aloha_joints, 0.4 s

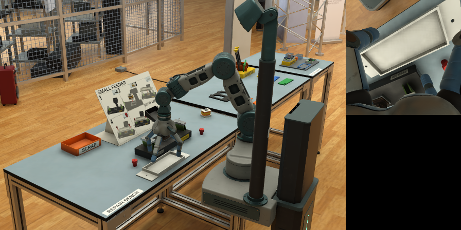R joints 76 -99 20 108 0 52 14, 443 -11 78, 0 0 -100, 98 18 0, 117, tips 0 -68 157, 124 0 138, 0 68 157, -124 0 138. Torso joints 591. Base. Camera -512 1510 995, 47 -79 -38, -86 -51 0
[1.319, -1.730, 0.351, 1.882, -0.002, 0.903, 0.236, 0.73, 0.000, -0.068, 0.157, 0.124, 0.000, 0.138, 0.000, 0.068, 0.157, -0.124, 0.000, 0.138, 0.591, 0.000, 0.000, 0.000]

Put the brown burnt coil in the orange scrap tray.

[1.313, -1.724, 0.341, 1.876, -0.002, 0.924, 0.236, 0.69, 0.000, -0.060, 0.157, 0.120, 0.000, 0.142, 0.000, 0.060, 0.157, -0.120, 0.000, 0.141, 0.591, 0.000, 0.000, 0.000]
